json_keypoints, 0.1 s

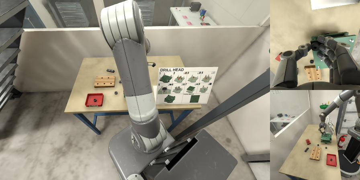R 457 -277 127, 0 0 -100, -71 71 0, 24, tips 0 -23 176, 30 16 177, 0 23 178, -30 18 177. Base. Head -36 55. Camera -2 114 796, 46 -34 -82, -59 -81 0
{"arm": {"points": [456.8, -276.6, 246.9, 472.6, -292.2, 127.0, 441.8, -261.5, 126.8], "thumb": [0.0, -23.5, 176.0], "index": [30.3, 16.1, 177.0], "middle": [0.0, 23.4, 178.2], "ring": [-30.3, 17.6, 177.1]}, "base": [0.0, 0.0, 0.000], "head": [-0.629, 0.960]}

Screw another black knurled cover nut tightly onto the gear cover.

{"arm": {"points": [457.0, -276.7, 245.8, 473.4, -292.2, 125.7, 439.5, -260.6, 125.9], "thumb": [0.0, -25.5, 176.0], "index": [30.3, 19.1, 177.0], "middle": [0.0, 25.4, 178.2], "ring": [-30.3, 20.5, 177.1]}, "base": [0.1, 0.0, 0.000]}
